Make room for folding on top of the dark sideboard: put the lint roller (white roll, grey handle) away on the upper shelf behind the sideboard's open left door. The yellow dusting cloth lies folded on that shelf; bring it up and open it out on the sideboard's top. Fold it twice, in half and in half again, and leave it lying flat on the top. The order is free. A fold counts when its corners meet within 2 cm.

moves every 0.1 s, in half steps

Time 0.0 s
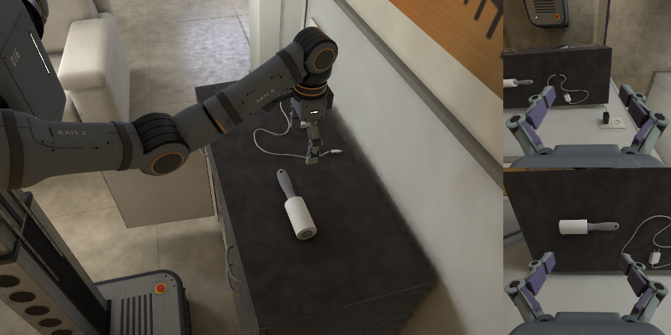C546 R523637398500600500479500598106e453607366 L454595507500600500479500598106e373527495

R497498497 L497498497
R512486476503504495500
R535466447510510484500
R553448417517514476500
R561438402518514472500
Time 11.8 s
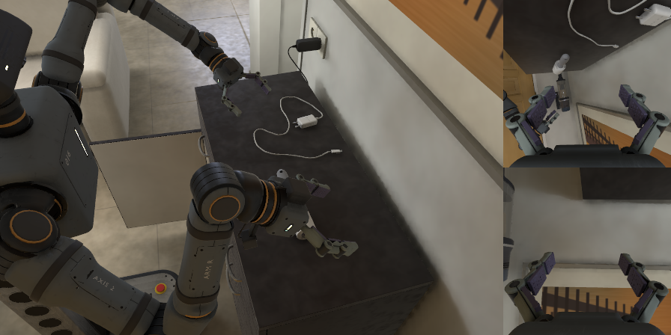C546 R531622337583553518479500598106e457665305 L497658465566547442571483568106e392585495

L501492521509496467500
L499492520511494466500
L498492522511492466500
L496494522513492466500
L496498524515490467500
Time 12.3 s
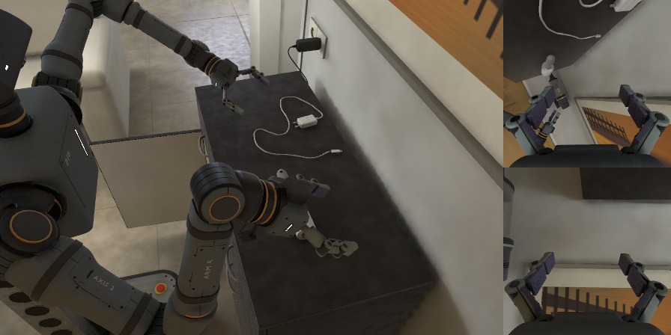C546 R531622337583553518478500598106e457665305 L498657469579533449561460569106e383595502

L492502521519490468500
L491504518521488468500
L489508511522488471500
L486510505524490473500
L485512496525492476500
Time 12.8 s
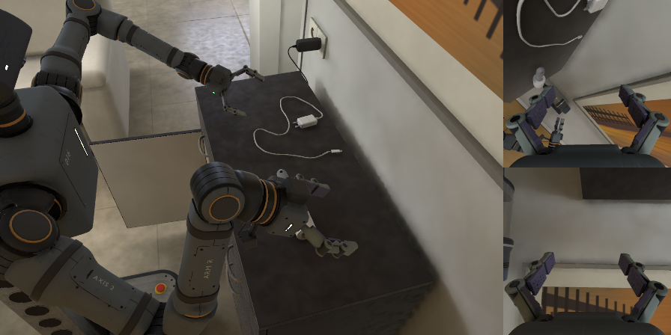C546 R531622337583553518478500598106e457665305 L497659472589522460545438565106e373612508

L483514487527494478500e456604509
L484514481528494481500e458612501
L489506480529494485500
L502488492524492494500
L517466515514488508500
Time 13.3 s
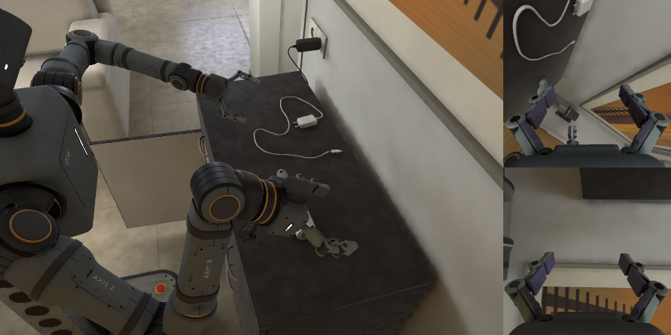C546 R531622337583553518479501598106e457665305 L496661470593519468534423553106e365637508

L527450538503482519500
L528440551495476526500
L523434552488474528500
L514428547486472529500
L505424536484474529500
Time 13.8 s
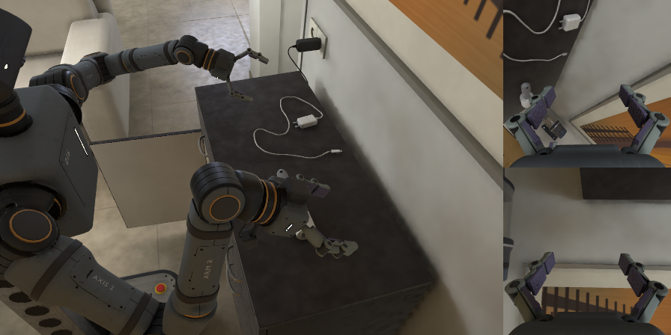C546 R531622337583553518479501598106e457665305 L501648480591536482539433563106e372653505

L495424528482474530500
L485434527474470535500
L469454537466460543500
L455482554453444554500
L443514568438426562500
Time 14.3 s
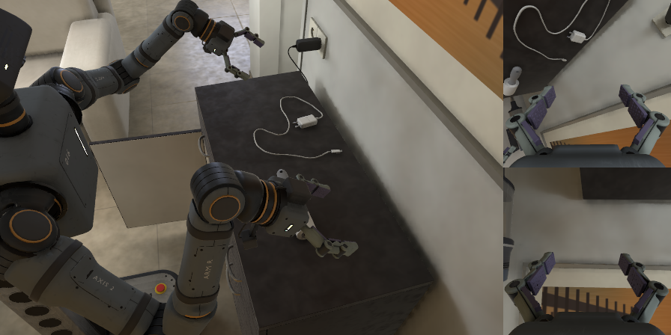C546 R531622337583553518479501598106e457665305 L496638488580560494535463586106e390658501

L455550552419418570500
L495584505410430565500
L538606444408456556500
L566614391414478550500
L572610356422492545500
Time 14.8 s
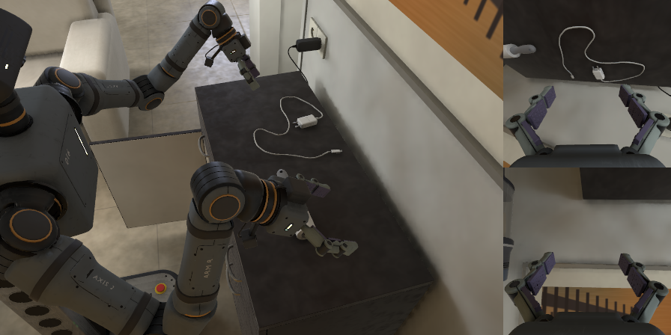C546 R531623337583553518479501598106e457665305 L500657482551581472502532595106e410665488

L563596333432502544500
L556578322445514537500
L555552318464532519500
L555528324483550495500
L553506338499564473500
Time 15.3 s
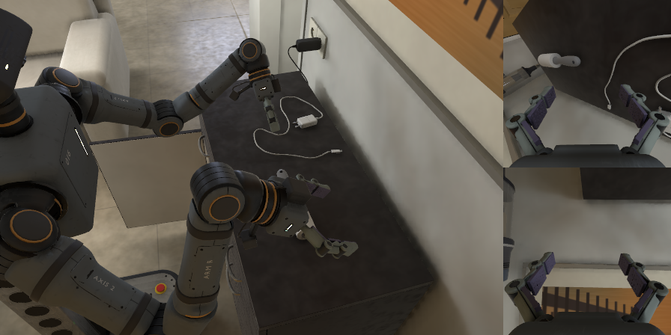C546 R531622336583553518479501598106e457665305 L513670444527575440511560579106e429670463

L548492360507566456500
L541484378513564450500
L533480391513560450500
L529478398513558452500
L524478403512554456500
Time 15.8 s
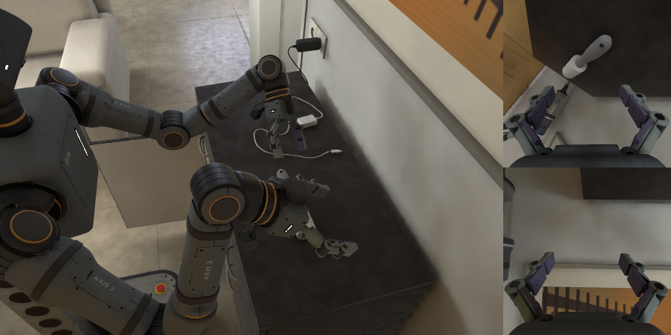C546 R531622336583553518479501598106e457665304 L521667418522572434564541565106e438666445

L518478410511550457500
L512480414512544462500
L508480422512540464500
L504482429510538470500
L502482436508534471500
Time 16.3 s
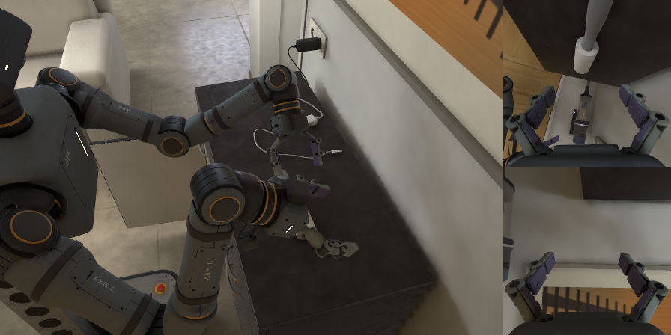C546 R531623336583553518479500598106e457665304 L524663401519572433590515542106e441661433

R498498501 L500484446507530475500
L498486454506524479500
L498488462504520485500
L497490472503516488500
L497492481502510492500
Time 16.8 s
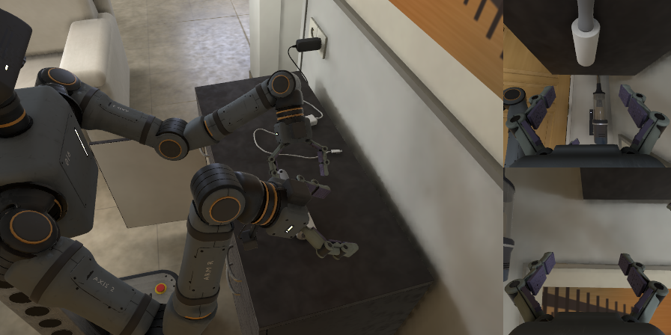C546 R531623336583553518479500598106e456665304 L524661391517572433596502526106e442658427

L496494491502506494500
hold
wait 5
L497498503
hold
hold
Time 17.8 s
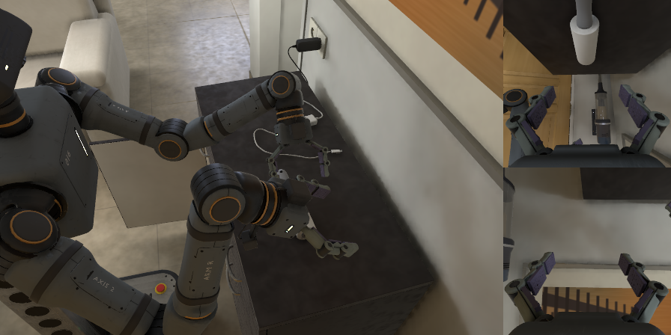C546 R531623336583553518479500598106e456665304 L524661391517572433597500525106e442658426

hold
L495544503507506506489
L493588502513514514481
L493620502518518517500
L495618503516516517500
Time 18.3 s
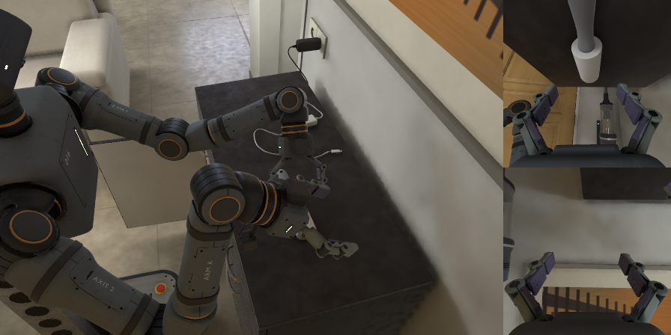C546 R531623336583553518479500598106e456665304 L524675391507578437598506517094e442658426

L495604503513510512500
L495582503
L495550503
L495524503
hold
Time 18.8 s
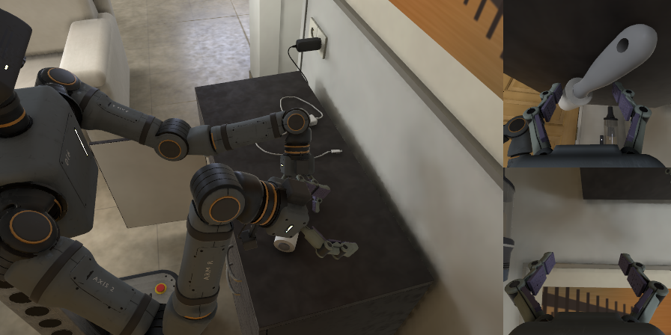C546 R531623336583553518479500598106e456665304 L523689391501580441599509515087e442658426

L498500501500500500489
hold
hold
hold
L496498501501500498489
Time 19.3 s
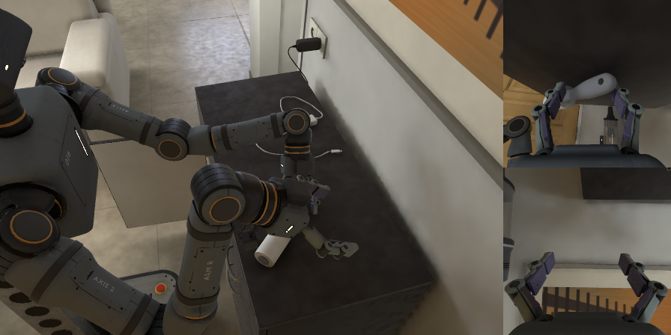C546 R531623336583553518479500598106e456665304 L523689391501580441599509514075e442658426

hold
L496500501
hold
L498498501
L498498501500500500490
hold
